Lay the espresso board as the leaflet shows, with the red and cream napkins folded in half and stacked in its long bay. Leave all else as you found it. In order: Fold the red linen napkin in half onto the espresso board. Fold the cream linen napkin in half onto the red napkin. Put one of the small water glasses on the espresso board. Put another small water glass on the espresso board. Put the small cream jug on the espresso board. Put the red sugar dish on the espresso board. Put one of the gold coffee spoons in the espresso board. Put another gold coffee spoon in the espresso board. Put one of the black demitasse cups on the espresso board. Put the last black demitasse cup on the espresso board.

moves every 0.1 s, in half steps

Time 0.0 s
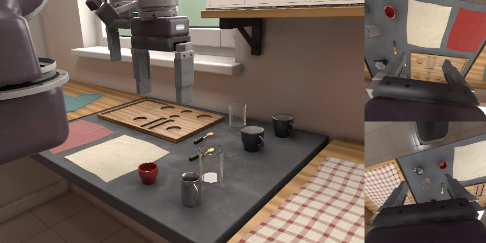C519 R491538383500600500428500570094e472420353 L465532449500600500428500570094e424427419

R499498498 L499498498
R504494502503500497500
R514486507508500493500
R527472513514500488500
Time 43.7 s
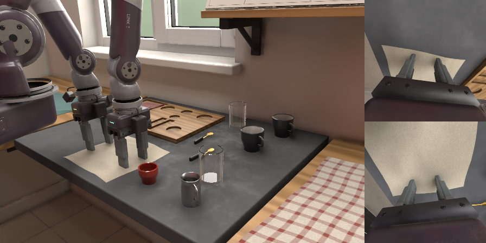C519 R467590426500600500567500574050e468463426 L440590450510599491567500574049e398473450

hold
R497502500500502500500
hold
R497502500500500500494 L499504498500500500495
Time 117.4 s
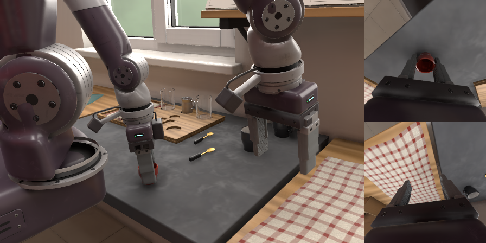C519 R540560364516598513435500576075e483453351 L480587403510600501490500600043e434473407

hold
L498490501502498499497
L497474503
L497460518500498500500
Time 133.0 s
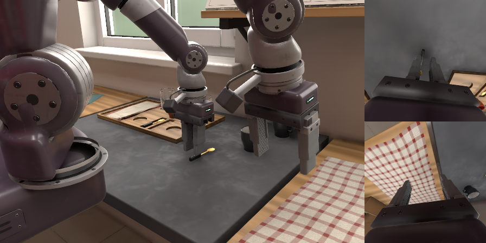C519 R540560364516598513435500576075e483453351 L505587430499600500429499571025e451485422

L510522484
L502514493
hold
hold
hold
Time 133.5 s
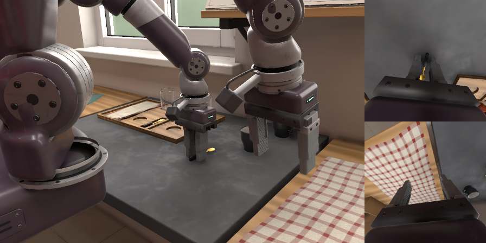C519 R540560365516598513435500576075e483453351 L506590428500600500429500571025e453487421

hold
L498498504
L498498507500500500496
hold
L498498501500500500496
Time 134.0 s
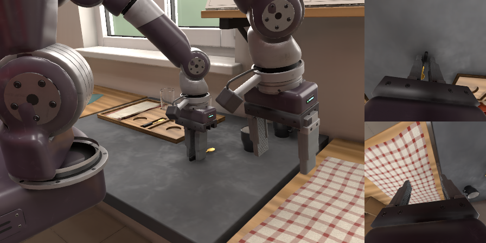C519 R540560365516598513435500576075e483453351 L506590429500600500429500571021e453488422

L497498500
L497498500500500500496
hold
L497498500500500500497
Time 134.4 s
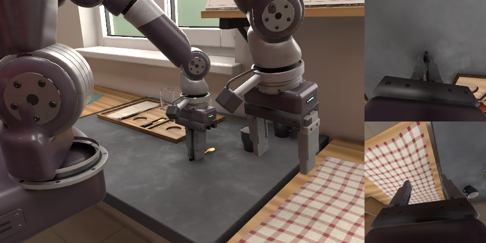C519 R540560365516598513435500576075e483453351 L506590429500600500429500571013e453488422

hold
L497498500500500500497
hold
hold
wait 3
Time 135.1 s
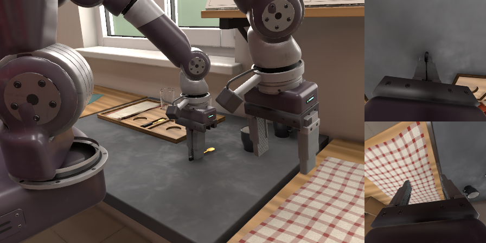C519 R540560365516598513435500576075e483453351 L506590429499600500429500571007e453488422

L498482501
L495468507
L484466527
L471472549502498499500
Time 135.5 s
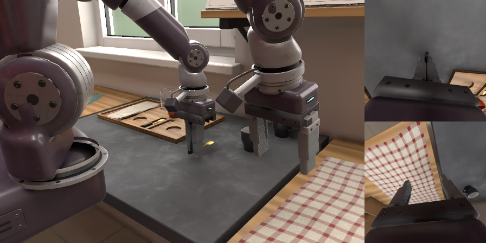C519 R540560364516598513435500576075e483453351 L505585432500600500429500571007e451484423

L460480561500496500500
L457486564500496500500
L457492564
L457494564500498500500
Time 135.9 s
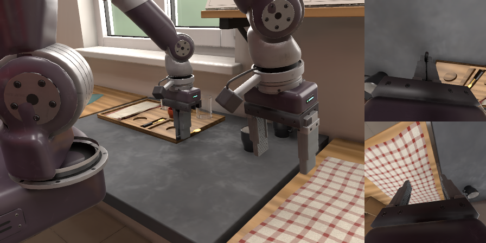C519 R540560365516598513435500576075e483453351 L496582445501600500428500569007e445479430

L458496565500496500500
L461498568501496502500
L461502568501496502500
L463502567500496500500
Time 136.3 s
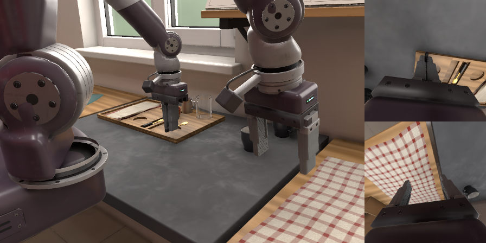C519 R540560365516598513435500576075e483453351 L488582460500600500426500567007e441478438

L461502565502496499500
L460502564
L461506552501498502500
L466510540
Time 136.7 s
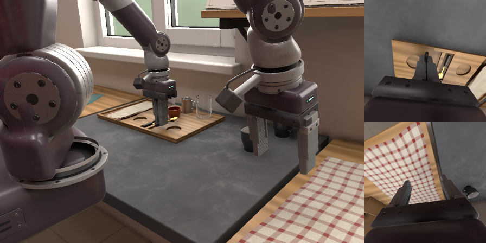C519 R540560365516598513435500576075e483453351 L480583473501600499424501565007e437479445

L474512528
L483510517
L491504508
hold
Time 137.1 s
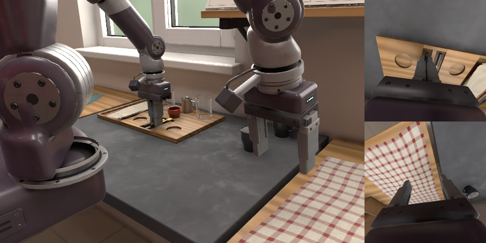C519 R540560365516598513435500576075e483453351 L477585477500600500424500565007e436480448

hold
hold
L498502501
L498504501
L498504501
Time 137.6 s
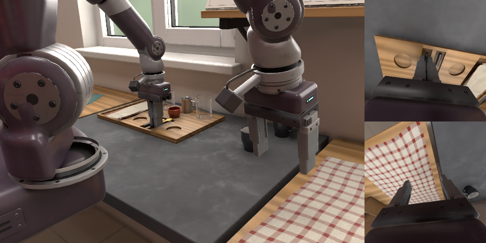C519 R540560365516598513435500576075e483453351 L477586478500600500424500565007e436480448

L498504501
hold
L498500501500500500507
hold
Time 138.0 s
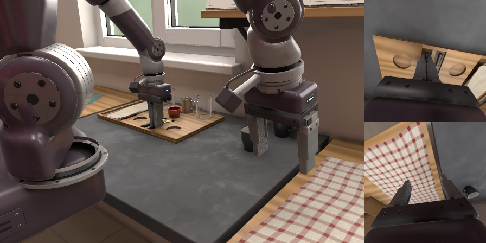C519 R540560365516598513435500576075e483453351 L477587478500600500424500565009e436481448

hold
hold
L497498500502500499508
hold
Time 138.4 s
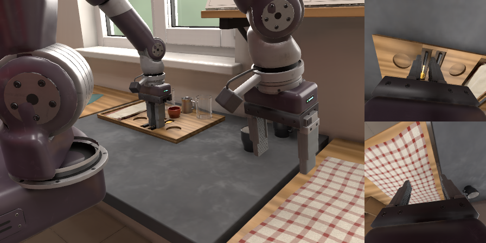C519 R540560365516598513435500576075e483453351 L477587478500600500424500565023e436481448

hold
L499498498
hold
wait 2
R496502514502498499504 L497484500
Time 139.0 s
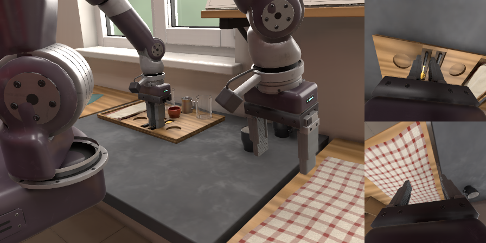C519 R540560365516598513435500576075e483453351 L477586478500600500424500565022e436481448

R496506532503494497503 L493470498500500500510
R493510553505488496500 L479456500502504499500
R492514570508486493500 L460450503503506497512
R493516577509484492500e503504513 L444456509505508496500e447462485
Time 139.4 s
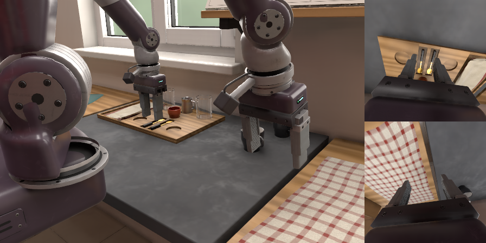C519 R539563375517597517430500571078e484454354 L473578478502600502426500567044e431474446

R493518577508484493503 L432466514506512495511
R494518579508484493500 L429474516508514493500
R496516581509484492500 L428476515508516493509
R498516581510486494500 L428476512508516493500
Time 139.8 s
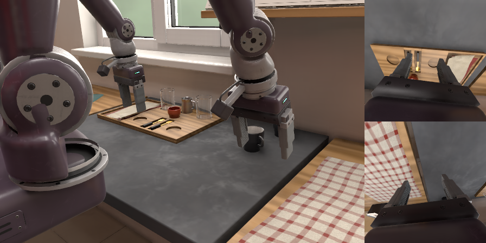C519 R538567392520595524422500562081e487458361 L458572482508599507433500574064e418466443

R500518579510486494500 L431476509509516492508
R500520579512484492500 L431476509508518491500
R497522579512484492504 L430476511506520492507
R498522581510486494500 L431476512506520492500e455474488
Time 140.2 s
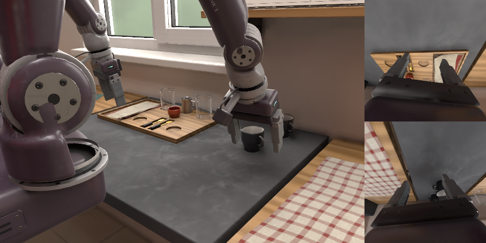C519 R538573409521592533416500554085e490465368 L444567484516598511443500582079e406461438

R501522581510486494497 L433478511506522492506e461470494
R503522580512484492500 L433480511506522489500e461476494
R501522578515484493500e498530513 L431482509506522489505e461484492
R504524575512488495500 L431482506505524490500e464488495
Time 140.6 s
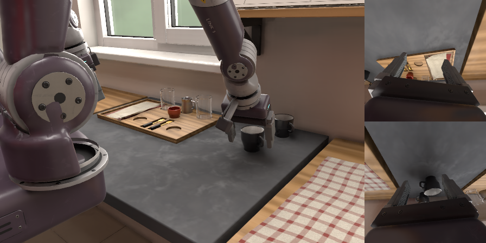C519 R539578427521589542410500544082e492474375 L430563487526596512458501591090e398456436

R513526570507492496500 L435484504505524490503e469488501
R518524561506496498500e513546531 L442490503505520490500e474488507
R519518550504498499503e512538526 L452494502503516492500
R517512535e514526522 L465496499502512496500
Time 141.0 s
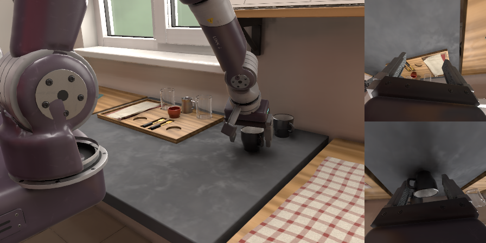C519 R541584439520587545409500541082e496482383 L418560487534593510471500596093e392454437

R512508524502500499497e510516518 L476496500502508499500
Re504508507 L487496500502506499500
R501500502
hold
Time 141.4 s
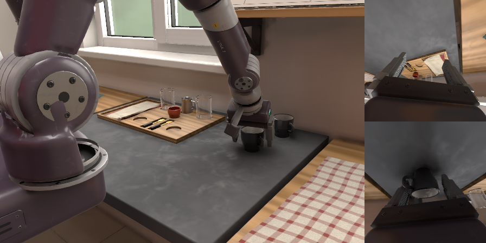C519 R544586443520587545409500541080e498484385 L414560488537592509477500597093e390455437

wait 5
R500498497
hold
hold
hold
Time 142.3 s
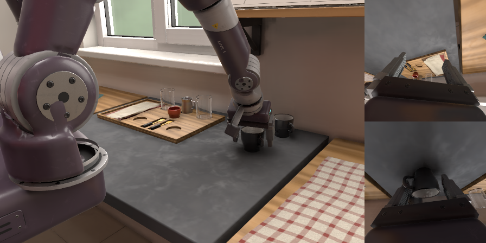C519 R544585443520587546409500541080e498484385 L414560488537593509477500597093e390455437

R502498499500500500496
R500498500
R499498498500500500496
R499498498
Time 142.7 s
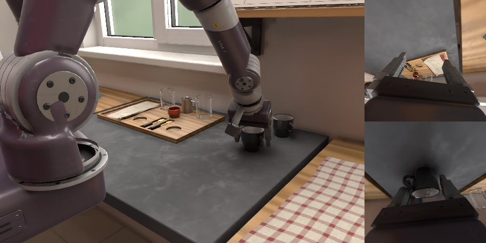C519 R544585443520587545409500541072e498484385 L414560488537593509477500597093e390455437

R499498498500500500496
hold
R499498498500500500496
hold
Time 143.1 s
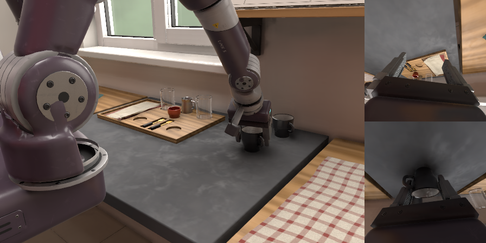C519 R544585443520587545409500541064e498484385 L414560488537593509477500597093e390455437

R499498498500500500496
hold
R499498498500500500496
hold
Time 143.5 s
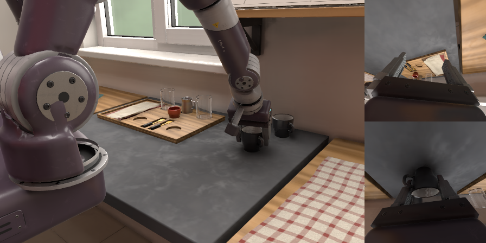C519 R544585443520587545409500541061e498484385 L414560488537593509477500597093e390455437

R500498497502500499496
R500498497502500499505
R499500498500500500500
hold
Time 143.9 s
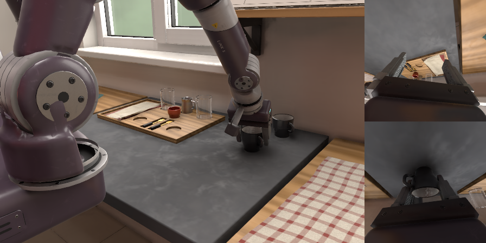C519 R544585443521587546409501541060e497484385 L414560488537593509477500597093e390455437

R499500498
hold
hold
R495484497
R486470499
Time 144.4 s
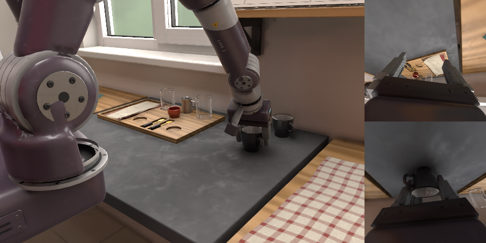C519 R544585443521587545409501541060e497483384 L414560488537593509477500597093e390455437

R465462509500498500500
R443466517500494500500
R430474526500490500500
R425482533501488502500
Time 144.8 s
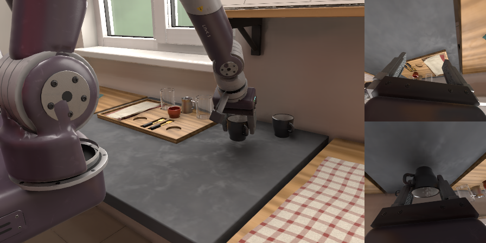C519 R533578447519587546407501537060e491477385 L414560488537593509477500597093e390455437

R422488538501486502500
R422492541501484502500
R423494540501484502500
R423496540501484502500
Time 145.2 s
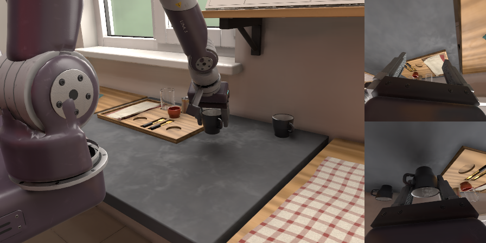C519 R517576455514587548404500527060e483475388 L414560488537593509477500597093e390455437

R424496544501486502500
R426496549500486500500
R427496550500486500500
R427496547501486502500
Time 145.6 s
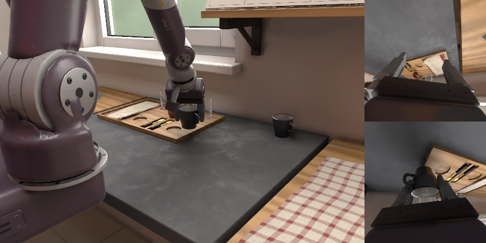C519 R503576465510587549402500518060e477474395 L414560488537593509477500597093e390455437

R428494549501486502500
R428494552501486502500
R428496552501488502500
R431494552501488502500
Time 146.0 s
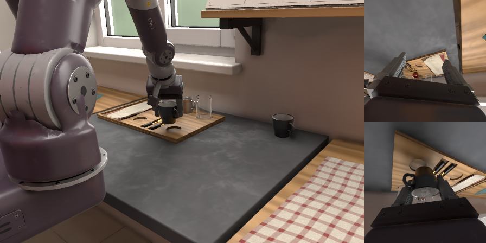C519 R485576477504587550400500508060e471475403 L414560488537593509476500597093e390455437

R434494552500486500500
R435496553502486499500
R436502555503488500500
R441506557501488502500
